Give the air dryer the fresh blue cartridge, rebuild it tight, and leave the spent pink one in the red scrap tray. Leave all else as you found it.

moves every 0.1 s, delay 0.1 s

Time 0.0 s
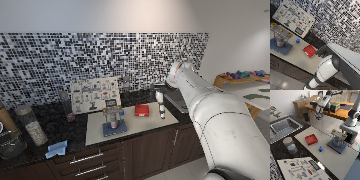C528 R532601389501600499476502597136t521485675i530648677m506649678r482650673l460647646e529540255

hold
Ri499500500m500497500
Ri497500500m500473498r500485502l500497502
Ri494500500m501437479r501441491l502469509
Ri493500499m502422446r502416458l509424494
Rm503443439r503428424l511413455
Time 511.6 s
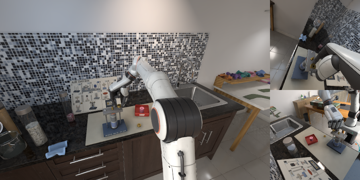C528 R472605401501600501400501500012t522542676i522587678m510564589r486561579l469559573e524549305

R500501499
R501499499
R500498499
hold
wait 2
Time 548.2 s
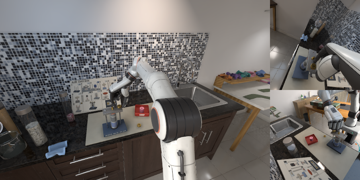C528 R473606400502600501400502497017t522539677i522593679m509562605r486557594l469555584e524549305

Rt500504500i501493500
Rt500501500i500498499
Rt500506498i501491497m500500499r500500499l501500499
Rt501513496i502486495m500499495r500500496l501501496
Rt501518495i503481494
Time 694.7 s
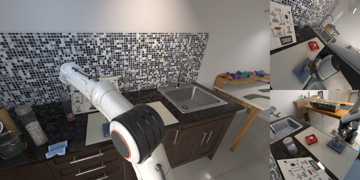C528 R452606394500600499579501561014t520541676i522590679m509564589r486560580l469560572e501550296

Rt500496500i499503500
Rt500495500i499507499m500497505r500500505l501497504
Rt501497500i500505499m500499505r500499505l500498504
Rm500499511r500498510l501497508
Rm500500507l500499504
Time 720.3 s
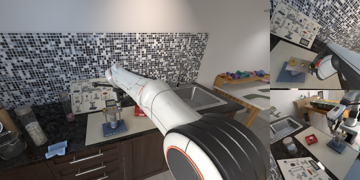C528 R474607402500600499503501600007t519546676i523585678m509564589r486561579l469559572e526540275

R498499499500506500500
R497499499499507500500t511525492
R497499499499507500500
R498499499500506500500
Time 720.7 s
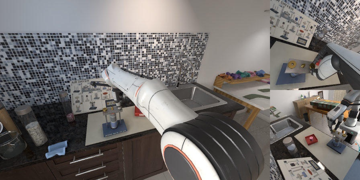C528 R474607402500600499512501599007t518546676i523585678m509564589r486561579l469559572e525540277

R498499499500506500500t514525492i503478492
R500499499500499500500
hold
hold
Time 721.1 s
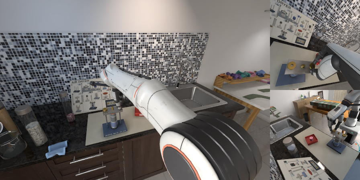C528 R475607402501600499513501599007t519546676i522585678m509564589r486561579l469559572e525540277

hold
hold
R500500500500500500500
hold
R498499500
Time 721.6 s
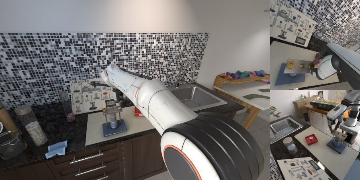C528 R476607402501600499513501599006t523546676i522583678m509564588r486561579l469559572e525540276

hold
Rt506517495i502486495
Rt502505499i501496499
Rt500499500i500501500
Rt500499500i500501500
Rt501499500i500501500
Rt502499500i500502500
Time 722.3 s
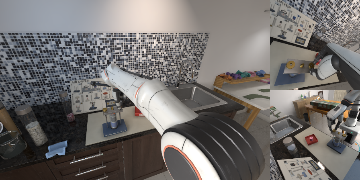C528 R475606402501600499514501599010t521544677i522586678m509564588r486561579l469559572e525540276

Rt502495500i499507500m500500503r500499502l500499502
Rt501491500i499511500m500498507r500498506l500498505
Rt500491500m500496508r500498505l501497508
Rt499497500i500504500m499500507r500498509l500499506
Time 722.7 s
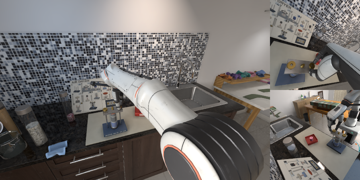C528 R475606402501600499514501599018t523539677i521592678m509564591r486560582l469558574e525540276

Rt499501500m500500504l500499503
Rm500500503r500499507l500500502
Rm500500503r500500503l500500502
Rm500500503r500500503l501500502
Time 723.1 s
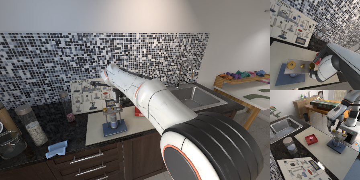C528 R475607402501600499513501599022t522536677i522597678m509561599r486557592l469556580e525540276

Rm500500503l501500502
R499497499m500500503l501500502
R497495499m499500503l500500502
R498491499m499500503l500499502
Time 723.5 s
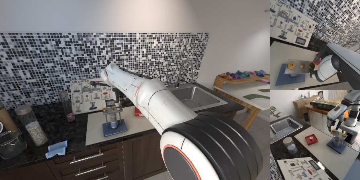C528 R474606402501600499513501599022t522536677i522597678m509561603r486557594l470557583e525540277

R499487499
R499486500500499501500m500501502
R499489500m500501501
R501493500
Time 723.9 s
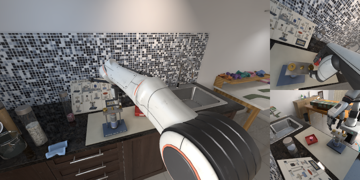C528 R473601402500600499513501599022t522536677i522597678m509562605r486557594l470556585e525540277

R501495499
hold
hold
hold
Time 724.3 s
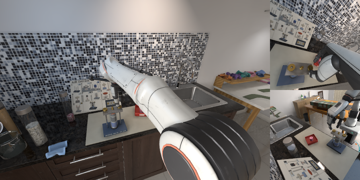C528 R473599402500600499513501599022t522536677i522597678m509562605r486557594l470556585e525540277

R500499499500499500500
R499499499500497500500
R497499498500494500500
R494499497500491500500
R492498496500488500500
